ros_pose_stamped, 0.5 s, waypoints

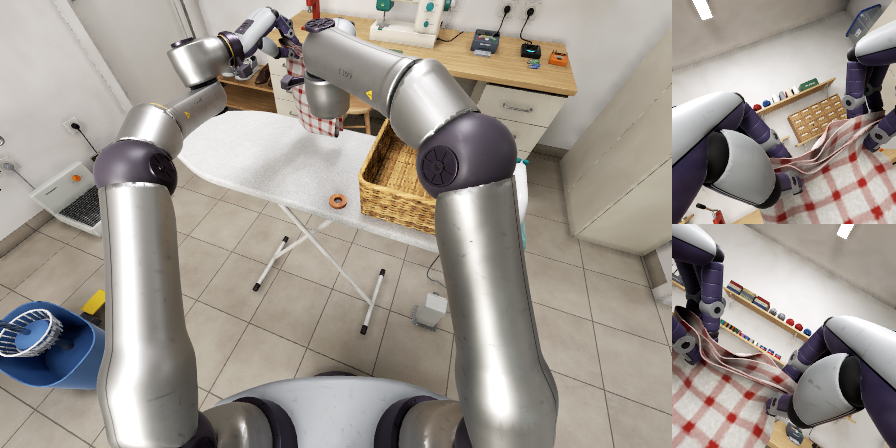R 756 -4 1162, 79 -8 -60, 59 -12 80, 0, tips 18 42 138, 23 60 139, 6 57 140, -12 53 134. L 794 93 1165, 52 -62 -59, -50 33 -80, 0, tips 18 -40 138, 23 -57 139, 6 -55 138, -12 -54 134. Camera 45 0 1436, 61 0 -79, -1 -100 0
right_pose: {position: {x: 0.7565, y: -0.0039, z: 1.1619}, orientation: {x: 0.681, y: 0.581, z: 0.310, w: 0.321}}
right_gripper: {position: 0.0000}
right_thumb: {thumb_x: 0.0182, thumb_y: 0.0418, thumb_z: 0.1380}
right_index: {index_x: 0.0231, index_y: 0.0598, index_z: 0.1392}
right_middle: {middle_x: 0.0055, middle_y: 0.0568, middle_z: 0.1402}
right_ring: {ring_x: -0.0119, ring_y: 0.0527, ring_z: 0.1336}
left_pose: {position: {x: 0.7943, y: 0.0932, z: 1.1647}, orientation: {x: -0.375, y: 0.808, z: -0.440, w: 0.118}}
left_gripper: {position: 0.0001}
left_thumb: {thumb_x: 0.0180, thumb_y: -0.0395, thumb_z: 0.1379}
left_index: {index_x: 0.0229, index_y: -0.0570, index_z: 0.1387}
left_middle: {middle_x: 0.0055, middle_y: -0.0553, middle_z: 0.1381}
left_ring: {ring_x: -0.0120, ring_y: -0.0536, ring_z: 0.1341}

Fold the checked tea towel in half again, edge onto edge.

right_pose: {position: {x: 0.7505, y: -0.0019, z: 1.1540}, orientation: {x: 0.681, y: 0.581, z: 0.310, w: 0.321}}
right_thumb: {thumb_x: 0.0225, thumb_y: 0.0867, thumb_z: 0.1134}
right_index: {index_x: 0.0210, index_y: 0.0321, index_z: 0.1257}
right_middle: {middle_x: 0.0055, middle_y: 0.0392, middle_z: 0.1300}
right_ring: {ring_x: -0.0124, ring_y: 0.0530, ring_z: 0.1336}
left_pose: {position: {x: 0.7893, y: 0.0962, z: 1.1557}, orientation: {x: -0.374, y: 0.808, z: -0.439, w: 0.118}}
left_gripper: {position: 0.0003}
left_thumb: {thumb_x: 0.0224, thumb_y: -0.0838, thumb_z: 0.1150}
left_index: {index_x: 0.0209, index_y: -0.0284, index_z: 0.1248}
left_middle: {middle_x: 0.0055, middle_y: -0.0423, middle_z: 0.1305}
left_ring: {ring_x: -0.0114, ring_y: -0.0525, ring_z: 0.1332}
